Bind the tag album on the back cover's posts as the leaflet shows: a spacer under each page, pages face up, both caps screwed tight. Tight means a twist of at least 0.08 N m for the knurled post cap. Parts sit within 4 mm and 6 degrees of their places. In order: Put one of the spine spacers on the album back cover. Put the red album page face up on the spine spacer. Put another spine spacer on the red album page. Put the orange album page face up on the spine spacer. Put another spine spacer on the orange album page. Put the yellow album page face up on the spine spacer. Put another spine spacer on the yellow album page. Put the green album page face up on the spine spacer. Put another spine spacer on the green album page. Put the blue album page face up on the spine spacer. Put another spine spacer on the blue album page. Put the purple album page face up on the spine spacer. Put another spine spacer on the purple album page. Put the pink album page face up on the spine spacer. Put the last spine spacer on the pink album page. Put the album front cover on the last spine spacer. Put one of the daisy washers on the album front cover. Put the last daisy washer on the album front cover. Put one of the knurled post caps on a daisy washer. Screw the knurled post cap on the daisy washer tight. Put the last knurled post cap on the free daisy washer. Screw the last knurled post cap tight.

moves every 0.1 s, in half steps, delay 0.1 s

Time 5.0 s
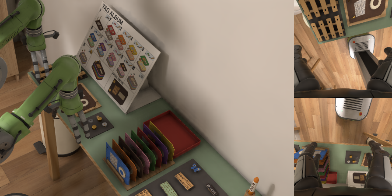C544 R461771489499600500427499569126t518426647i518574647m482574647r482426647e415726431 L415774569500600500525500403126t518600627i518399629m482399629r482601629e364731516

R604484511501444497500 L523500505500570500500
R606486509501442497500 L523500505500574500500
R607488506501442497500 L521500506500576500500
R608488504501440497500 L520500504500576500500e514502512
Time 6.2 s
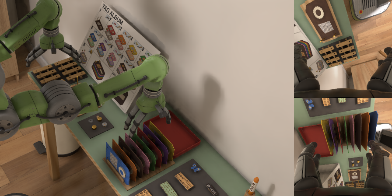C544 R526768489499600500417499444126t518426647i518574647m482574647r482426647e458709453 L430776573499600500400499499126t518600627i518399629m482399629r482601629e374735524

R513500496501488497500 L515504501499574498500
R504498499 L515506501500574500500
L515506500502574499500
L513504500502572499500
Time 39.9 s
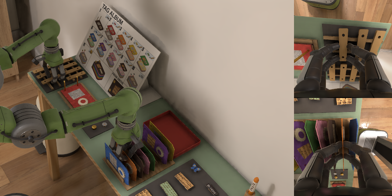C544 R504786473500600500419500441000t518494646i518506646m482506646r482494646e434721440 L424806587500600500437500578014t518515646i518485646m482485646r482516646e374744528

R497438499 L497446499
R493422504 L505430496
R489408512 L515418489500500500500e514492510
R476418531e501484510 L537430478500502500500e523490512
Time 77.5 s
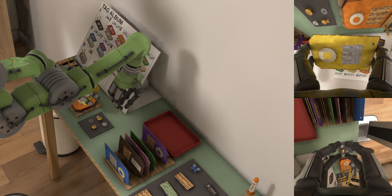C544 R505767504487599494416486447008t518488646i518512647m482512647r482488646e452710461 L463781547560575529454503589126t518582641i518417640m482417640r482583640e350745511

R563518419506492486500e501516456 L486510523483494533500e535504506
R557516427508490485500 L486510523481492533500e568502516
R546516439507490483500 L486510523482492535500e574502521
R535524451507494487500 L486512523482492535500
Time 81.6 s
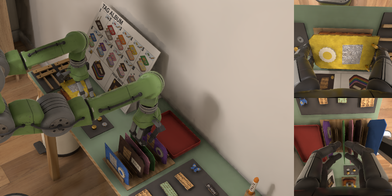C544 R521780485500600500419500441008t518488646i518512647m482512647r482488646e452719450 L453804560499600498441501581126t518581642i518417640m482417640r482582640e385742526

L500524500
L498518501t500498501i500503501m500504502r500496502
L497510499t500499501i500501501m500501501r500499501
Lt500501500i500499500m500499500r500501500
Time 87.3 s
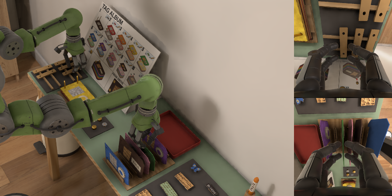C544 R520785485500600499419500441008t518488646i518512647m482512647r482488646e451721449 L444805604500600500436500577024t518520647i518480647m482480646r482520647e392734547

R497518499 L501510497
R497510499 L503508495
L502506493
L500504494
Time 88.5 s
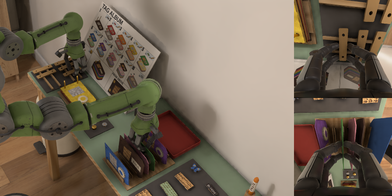C544 R520788485500600500419500441000t519493647i518508647m482508647r482492647e451722449 L445808603500600500436500577017t518516647i518483647m482483647r482517647e392734546

R499500498t500508496i500488494m500488494r500511494 Lt500487494i500519491m500518492r500482492
Rt500514493i500482490m500482490r500517490 Lt500487494i500520491m500519492r500481492
Ri500482490m500481490r500518490
Ri500482491
Rr500517491
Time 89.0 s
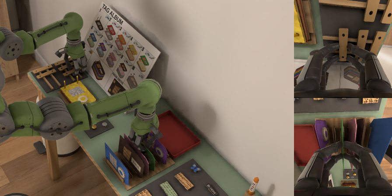C544 R520788485500600500419500441000t518494646i518506646m482506646r482494646e451722449 L445808603500600500436500577014t518515646i518485646m482485646r482515646e392734546

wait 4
R499500498
hold
R499498498
hold
hold
R499486498 L499486498
R497470499 L499472498
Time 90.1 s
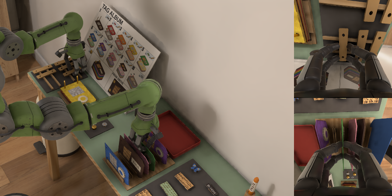C544 R520787485500600500419500441000t518494646i518506646m482506646r482494646e451722449 L445807603500600500436500577014t518515646i518485646m482485646r482515646e392734546

R497450499 L497452499
R496432501 L497436497
R492414509 L500422485
R483410520 L502420466498502501500e500500485
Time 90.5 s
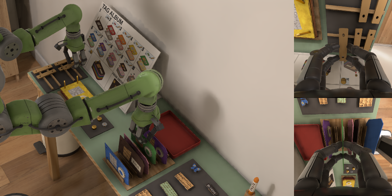C544 R519773486501600501419501441000t518494646i518506646m482506646r482494646e451717449 L445794602501600501436500577014t518515646i518485646m482485646r482515646e391734545

R467430542 L503444438498504501500e495510470
R452456566 L506474414499506503500e489516457
R448478569 L505490410499506503500
R454494561 L504498421498506501500
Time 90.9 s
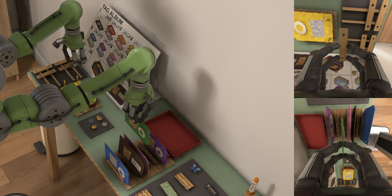C544 R509762499501600500419501441000t519494646i518506646m482506646r482494646e448713454 L446786584500600501440499580014t518515646i518485646m482485646r482515646e388737536

R466498544 L504508440
R477498528 L503516457498502501500
R489500512 L502520474498502501500
R495500504 L500522487
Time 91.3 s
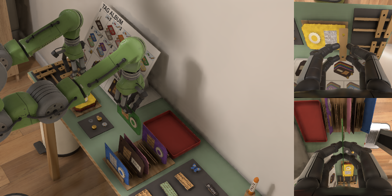C544 R505762505500600500419500441000t519494646i518506646m482506646r482494646e446713456 L447789576500600500441500581014t518515646i518485646m482485646r482515646e386739531

L499514496
hold
hold
hold
L497500499498500501500
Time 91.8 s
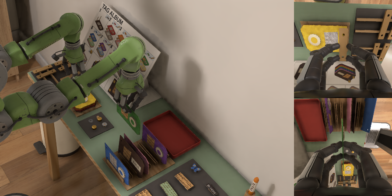C544 R505762505500600500419500441000t518494646i518506646m482506646r482494646e446713456 L447791575500600500441500581014t518515646i518485646m482485646r482515646e385740531

L497504499497500505500
L500506500497500505500
L500506500497500503500
R499498498 L500508500
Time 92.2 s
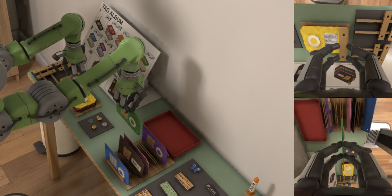C544 R505762505500600500419500441000t518494646i518506646m482506646r482494646e446713456 L447792576497600497441500581014t518515646i518485646m482485646r482515646e387739532

L499508498
L497508499
L497508499
L497508499
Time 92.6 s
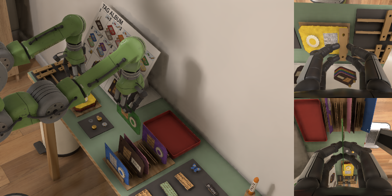C544 R505762505500600500419500441000t519494646i518506646m482506646r482494646e446713456 L447795576497600497441501581014t518515646i518485646m482485646r482515646e387739532

L499508498
L499506498
hold
hold
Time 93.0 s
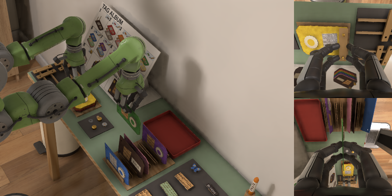C544 R505762505500600500419500441000t519494646i518506646m482506646r482494646e446713456 L447796576497600497441501581014t518515646i518485646m482485646r482515646e387739532

hold
L497508499
L497520499
L499524498
L499520498t500490496i500514494m500514494r500486494
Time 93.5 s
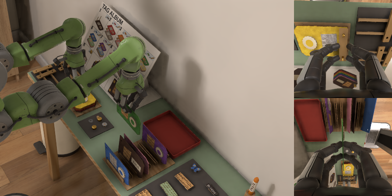C544 R505762505500600500419500441000t518494646i518506646m482506646r482494646e446713456 L447799576497600497441501581014t518515646i518485646m482485646r482515646e387740532

L497512499t500497499i500505499m500505499r500495499
L497504499t500501500i500499500m500499500r500501500
Lt500501500i500499500m500499500r500501500
Lt500502500i500498500m500498500r500502500
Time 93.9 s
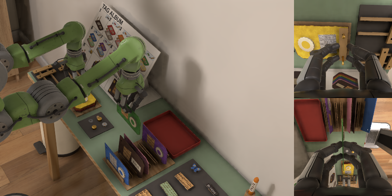C544 R505762505500600500419500441000t519494646i518506646m482506646r482494646e446713456 L447801576497600497441501581018t518517646i518483647m482483646r482517646e387740532

Lt500502500i500498500m500498500r500502500
Lt500504500i500496500m500496500r500504500
Lt500504500i500496500m500495500r500504500
Lm500496500
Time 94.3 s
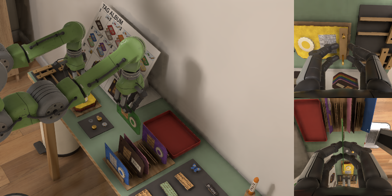C544 R505762505500600500419500441000t519494646i518506646m482506646r482494646e446713456 L447801576497600497441501581024t518520647i518480647m482481646r482520646e387740532

Li500498500
hold
hold
L496486495503500497500t500506500i500494500m500494500r500506500
L491472492505500494500t500511500i500489500m500489500r500511500
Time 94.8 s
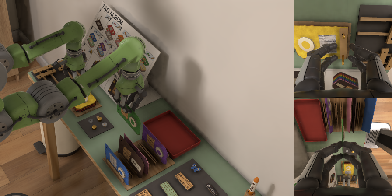C544 R505762505500600500419500441000t518494646i518506646m482506646r482494646e446713456 L447801576497600497441500581028t518522646i518478647m482478646r482522647e386740531

L486454488507500489500t500516500i500484500m500484500r500516500
L486442483510500484500t500517500i500482500m500482500r500518500
L492448475513502481500t500518500i500481500m500481500r500519500
L501464470514504479500t500518500i500481500m500481500r500519500
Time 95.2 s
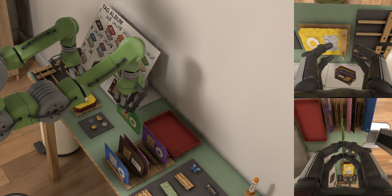C544 R505762505500600500419500441000t518494646i518506646m482506646r482494646e446713456 L445790572509599506442501581070t518543647i518458647m482458647r482542647e378742525

L506476467515504474500t500518500i500481500m500481500r500519500
R498500501 L509482463514506472500t500517500i500481500m500481500r500519500
R490500509497502503500 L512482458516506470500t500519500i500481500m500481500r500519500
R481500521494504508500 L513482456518506469500t500516498i500482497m500482497r500518497
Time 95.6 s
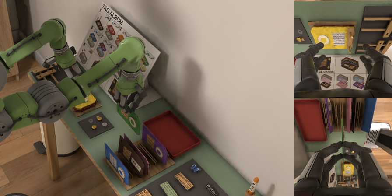C544 R504762506499600499419499441000t519494646i518506646m482506646r482494646e447713457 L448785564529594517445502583117t518566647i518433647m482434647r482566647e366745516

R468502537492508515500 L513482456518506469500t500516495i500483494m500483494r500517494
R454506554490512520500 L513482456518506469500t500515492i500483490m500483490r500517490
R446508568488514523500 L513482456518506469500t500513492
R439508574487514525500 L513482456517506467500t500509494
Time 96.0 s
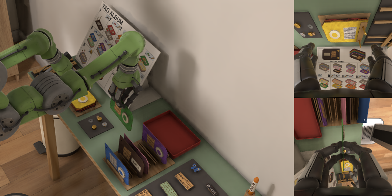C544 R497764515487599493416485448000t518494646i518506646m482506646r482494646e451708467 L452781556547584526449502586126t518584641i518416641m482416640r482584641e351745509

R446506568486514528500 L513482456517508467500i500497498m500497498
R455504556487514525500 L515482455518508469500t500500499
R458500547491512519500 L515482455516506470500t500499500
R455498544494508514500 L515482455517506467500
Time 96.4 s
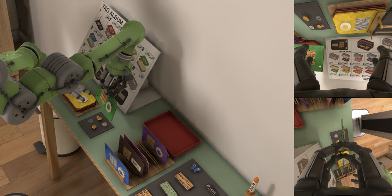C544 R484765530466593484416462460000t518494646i518506646m482506646r482494646e456702480 L457776546568565534454502589126t518589637i518411637m482411637r482589637e339744509

R449494545 L513482456517506467500
R445490545 L513482456516506470500
R454490533502502499500 L509488463513506475500
R471492520 L507492475509506482500
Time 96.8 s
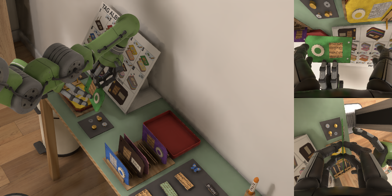C544 R473764539463591483417459462000t519494646i518506646m482506646r482494646e452701486 L460772538581545538458500591126t518589637i518411637m482411637r482589637e332742513

R486496509 L506496486
L502498493501500497500
hold
hold
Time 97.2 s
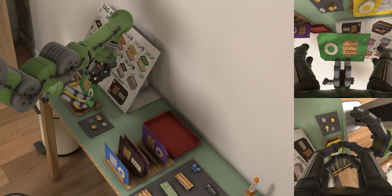C544 R471763541463591483417459463000t519494646i518506646m482506646r482494646e452701487 L461771536583541538459500591126t518589637i518411637m482411637r482589637e332742514

hold
Rm500481489r500516492
L504502501501500497500
R499498496 L513506502503500495500
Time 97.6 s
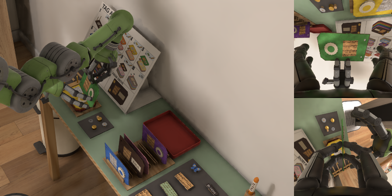C544 R471763541463591484417459463000t519494646i518506646m482506646r482494646e452701486 L461772536583540538459500591126t518589637i518411637m482411637r482589637e332743514

L523508505503498495500
L528512508503498495500
L528512510
L524510509
